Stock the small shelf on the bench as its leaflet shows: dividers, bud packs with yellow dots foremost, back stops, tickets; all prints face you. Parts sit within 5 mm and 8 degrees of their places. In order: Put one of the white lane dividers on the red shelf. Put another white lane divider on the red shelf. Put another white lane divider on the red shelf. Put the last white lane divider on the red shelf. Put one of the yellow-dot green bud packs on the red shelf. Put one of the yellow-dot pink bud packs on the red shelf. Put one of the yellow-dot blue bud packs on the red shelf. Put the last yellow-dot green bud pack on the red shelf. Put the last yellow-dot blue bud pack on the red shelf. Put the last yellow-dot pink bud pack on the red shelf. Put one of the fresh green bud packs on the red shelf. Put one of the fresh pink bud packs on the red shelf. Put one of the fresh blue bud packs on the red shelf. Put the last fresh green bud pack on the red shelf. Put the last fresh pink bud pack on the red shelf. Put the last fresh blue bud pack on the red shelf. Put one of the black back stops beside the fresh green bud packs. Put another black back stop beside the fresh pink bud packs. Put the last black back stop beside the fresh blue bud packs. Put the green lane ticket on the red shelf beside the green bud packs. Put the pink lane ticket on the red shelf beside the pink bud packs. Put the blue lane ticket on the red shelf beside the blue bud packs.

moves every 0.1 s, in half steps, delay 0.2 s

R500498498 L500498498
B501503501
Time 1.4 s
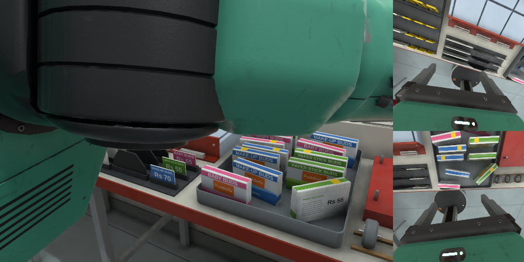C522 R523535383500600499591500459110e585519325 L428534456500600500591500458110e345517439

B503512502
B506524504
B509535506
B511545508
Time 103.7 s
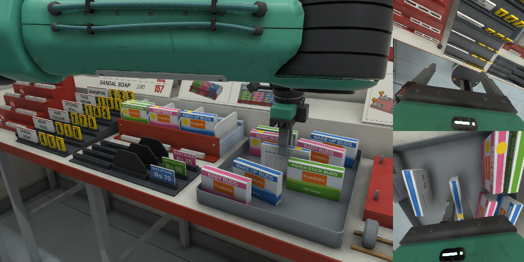C522 R550579410500600500552500586018e530505320 L356534499500600499594500466110e274516475

R480400520502464498500
R468410537504444497500
R462424546504430499500e507498537 Le502502502
R457452551504422499500
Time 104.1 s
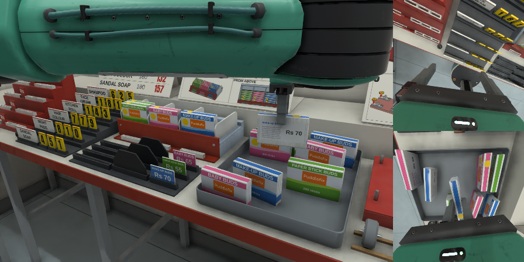C522 R546559415501600502529498596018e530504321 L356534498500600500594500466110e274516475

R457474553506418499500
R455494550506418501500
R457498549506420501500
R455498550504420501500
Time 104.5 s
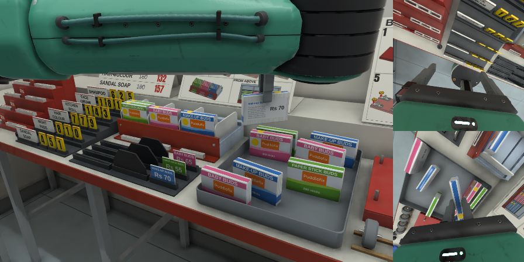C522 R537553426499600505471495595018e532505330 L356534499500600499594500466110e274516475

R455498552504418501500
R455496552505418503500
R455496550505418503500e500508563
R454496548503418504500e499506565
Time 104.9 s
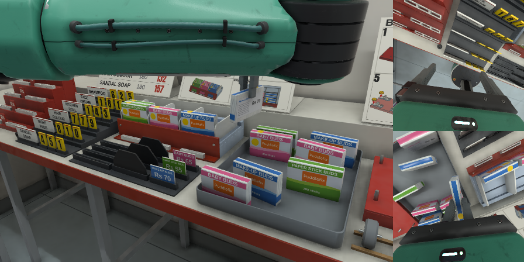C522 R528553437493600506422491562018e532507340 L356534499500600500594500466110e274516475

R454498548503420504500e497506566
R456498547503420506500
R458496547501418506500
R456496547499418504500
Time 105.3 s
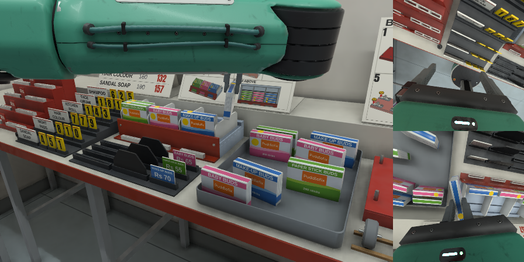C522 R519553448487599502401487507018e532508354 L356534499500600500594500466110e274516475

R456496547498418502500
R458498545498420502500
R460498545499422504500
R465498539498430502500
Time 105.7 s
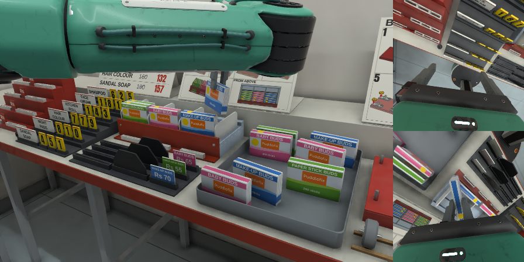C522 R510553458485599491415483450018e528510370 L356534499500600500594500466110e274516475

R472496532498442502500
R480496520498460500500
R486500511500476500500
R494512503500488500500
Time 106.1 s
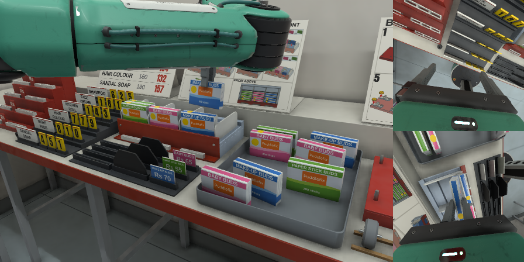C522 R504552465489598484444480420018e524510382 L355534499500600499594500466110e274516475

R498526500
R500530498
R500524498
R500512498
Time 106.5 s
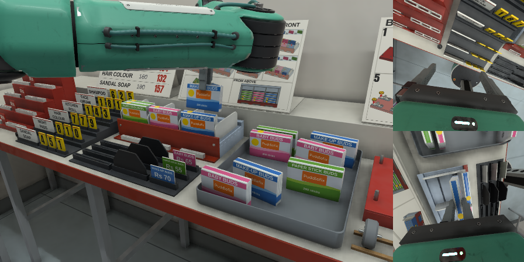C522 R504557466489598483448480417018e524512383 L355534499500600500594500466110e274516475

hold
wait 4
R499498496
hold
hold
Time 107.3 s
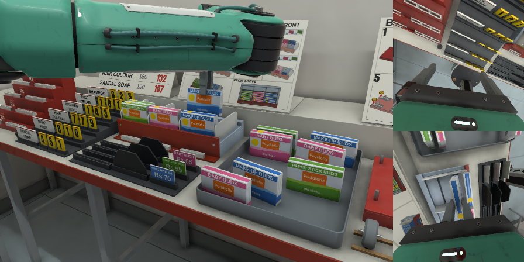C522 R504559466489598483448480417018e524513382 L355534499500600499594500466110e274516474

hold
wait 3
R497514496
R495530495
R495542495
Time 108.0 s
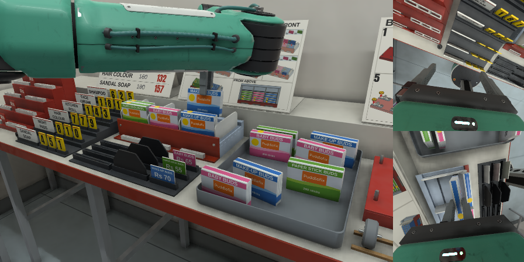C522 R504560466489598483448480417018e524513382 L355534499500600499594500466110e274516475

R497544496
R497542494
R497534494
R497524494
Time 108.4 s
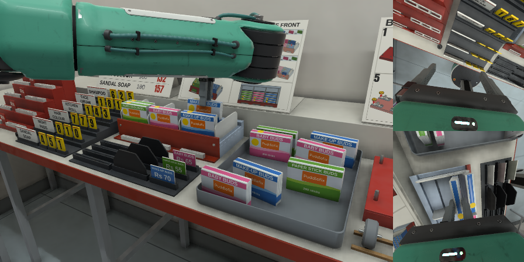C522 R503570465489598483448480417018e523517381 L355534499500600499594500466110e274516475

R497514494
R497508496
R498508498
R498504498
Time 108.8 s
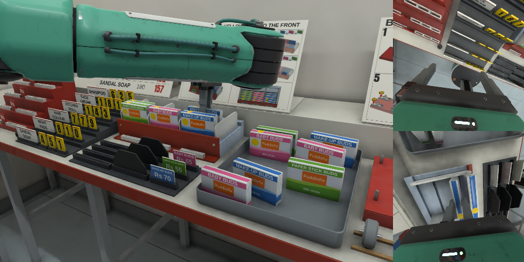C522 R503574464489598483448480417018e523519381 L355534499500600499594500466110e274516475

hold
hold
R500500498500500502515
R500500498500500502509e499496504
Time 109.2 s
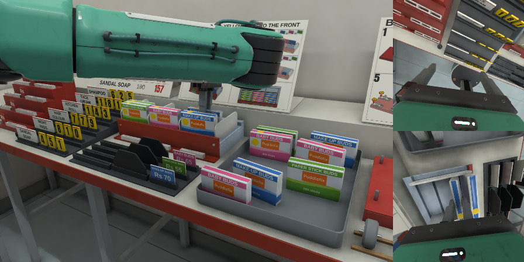C522 R503574464490598483448480417018e523519381 L355534499500600499594500466110e274516474

R498500498500500500500
hold
R498494498
R500480500
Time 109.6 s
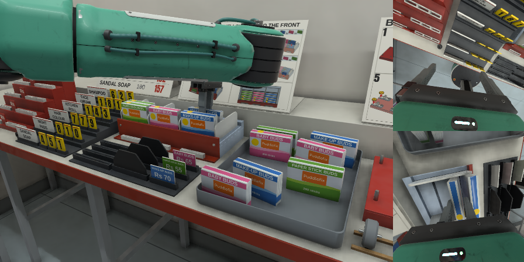C522 R503575464489598483448480417027e523518381 L355534499500600499594500466110e274516475

R504468501
R514466499502500500500
R529474492504500497500
R560486482509500494500
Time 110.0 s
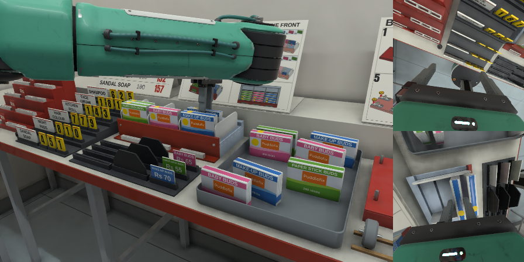C522 R504570465489598484448480417027e524516381 L355534499500600499594500466110e274516475

R587494475513500491500
R602498468515500491500
R600498470515500491500
R591498474515500491500
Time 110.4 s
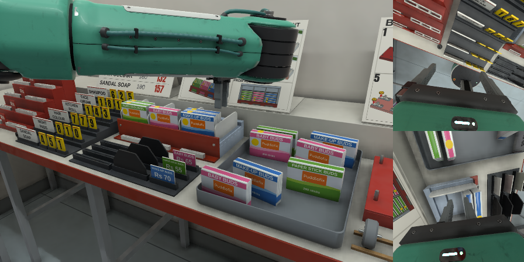C522 R521568460494599491447490416027e528514371 L355534499500600499594500466110e274516474

R573498479511500492500
R548502484507500495500
R527508491
R509530496502500498500
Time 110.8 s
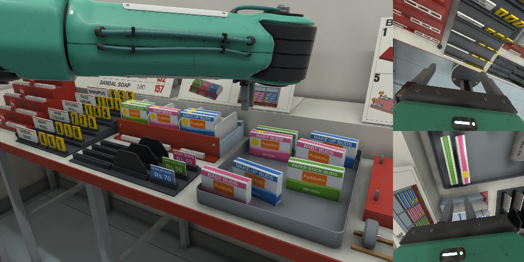C522 R537569456499600499447499415027e530513363 L356534499500600500594500466110e274516474

R502550498
R498548498
R498530498
R498512498
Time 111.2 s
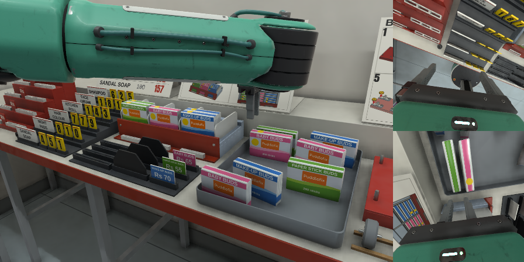C522 R538577456500600500447500415027e529516362 L356534499500600499594500466110e274516475

R498502498
hold
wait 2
R498496498500500500473
hold
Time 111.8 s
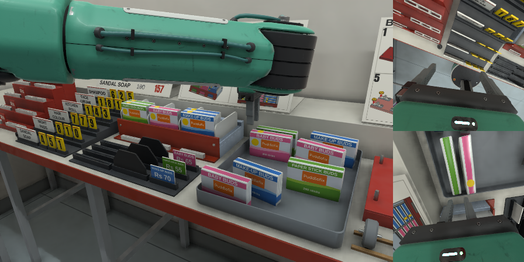C522 R538579456500600500447500415027e529517362 L356534499500600500594500466110e274516475

hold
hold
hold
hold
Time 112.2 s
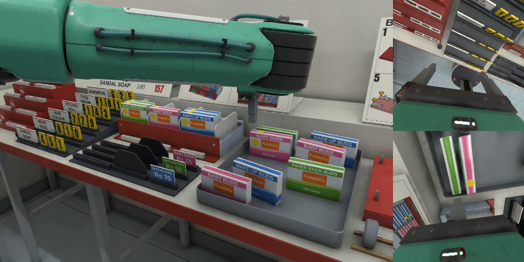C522 R538579456500600500447500415000e529517362 L356534499500600499594500466110e274516475

R498488498
R498482498
hold
R498498498
R498508498500502500500
R498512498
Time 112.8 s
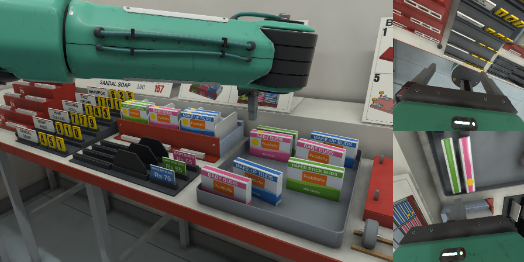C522 R538577456500600500447500415000e529516362 L356534499500600500594500466110e274516475

hold
R500500498
hold
hold
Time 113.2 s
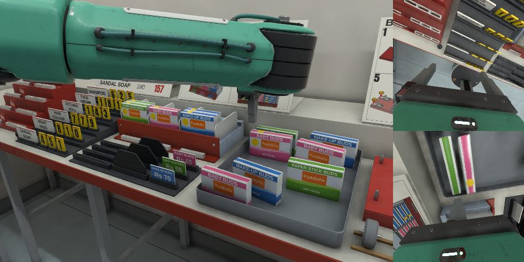C522 R538579456500600500446500416000e529517362 L356534499500600499594500466110e274516475

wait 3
R498488498
R498480498
hold
R498498500
R498508500
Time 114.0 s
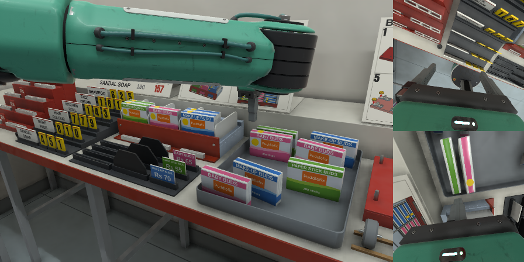C522 R538577456500600500446500416000e529516362 L356534499500600499594500466110e274516475

R498512498
R498508498
hold
hold
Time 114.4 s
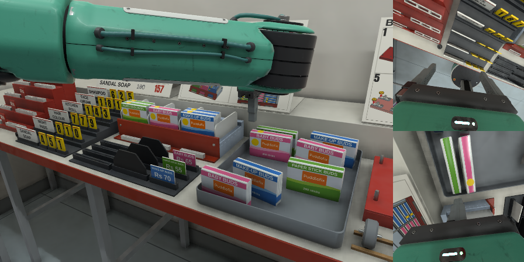C522 R538579456500600500446500416000e529517362 L356534499500600499594500466110e274516475

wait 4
R497488496
R497480496
hold
R498498498
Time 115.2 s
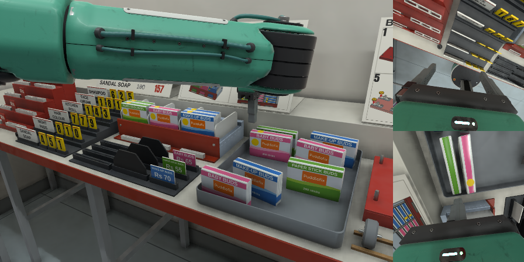C522 R538578456500600500446500416000e529516362 L356534499500600499594500466110e274516475

R500510498
R500512498
R498508498
hold
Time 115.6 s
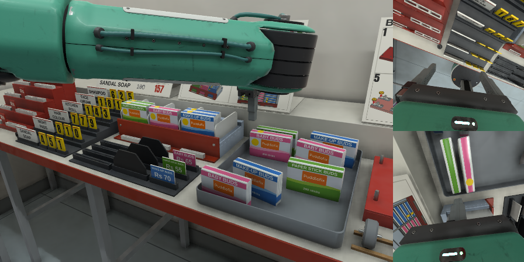C522 R538578456500600500446500416000e529517362 L356534499500600499594500466110e274516475

hold
hold
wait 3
R498488498
R498480498502498500500
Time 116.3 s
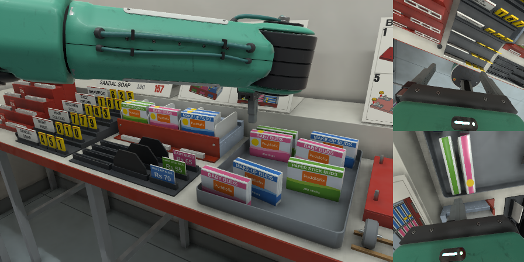C522 R538579456500600500446500416000e529517362 L356534499500600499594500466110e274516475

hold
R500496498500500500500
R500508500
R498512500
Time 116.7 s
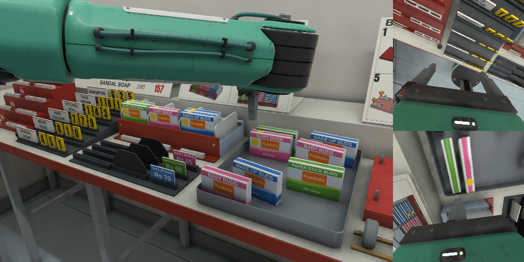C522 R538577456500600501447500415000e530516362 L356534499500600500594500466110e274516475

R498508498
hold
hold
hold
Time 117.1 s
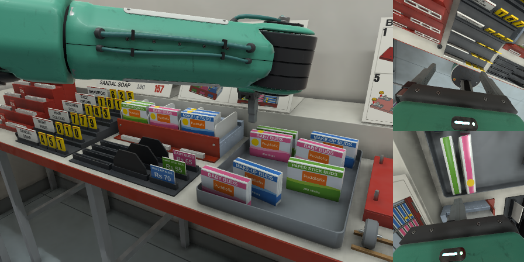C522 R538579456500600500447500415000e529517362 L356534499500600499594500466110e274516475

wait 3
R498488498
R498480498
R498486500
R498498500
R498508498e499496506
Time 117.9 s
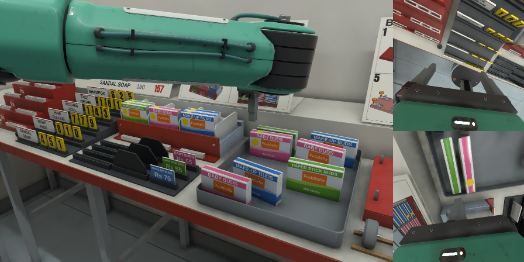C522 R538577456500600500447500415000e529516362 L356534499500600499594500466110e274516475

R498512498
R498506498
hold
R498498498
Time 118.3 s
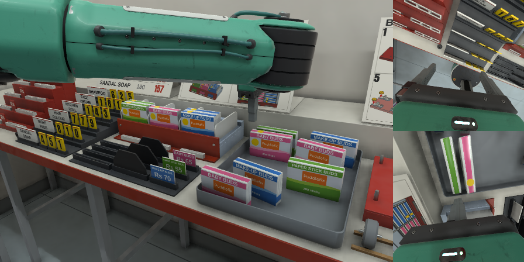C522 R538579456500600500447500415000e529516362 L356534499500600499594500466110e274516475

hold
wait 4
R500488498
R499480496
R499486496
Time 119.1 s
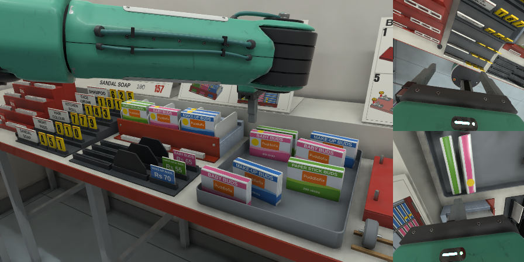C522 R538579456500600500447500415000e530516362 L356534499500600499594500466110e274516475

R498498498
R498508500
R498512498
hold
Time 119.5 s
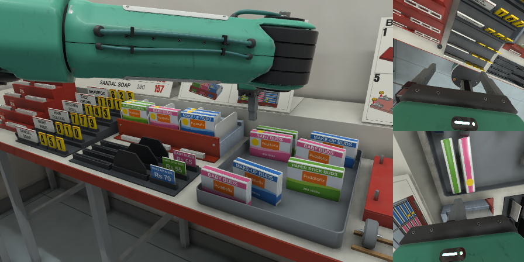C522 R538578456500600500447500415000e530515362 L356534499500600500594500466110e274516475

hold
hold
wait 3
R498490500
R498482500
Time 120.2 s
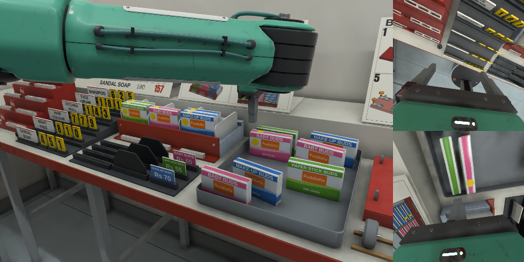C522 R538579456500600500447500415000e530516362 L356534499500600499594500466110e274516475

hold
R498498498
R498508498
R498512498
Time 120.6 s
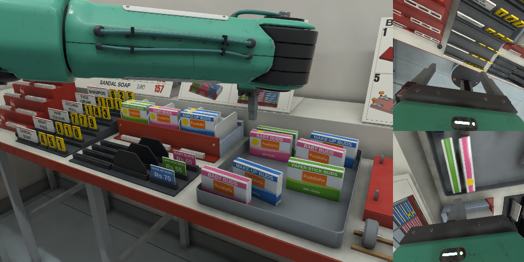C522 R538577456500600500447500415000e530515362 L356534499500600500594500466110e274516475

R498508498
hold
hold
hold
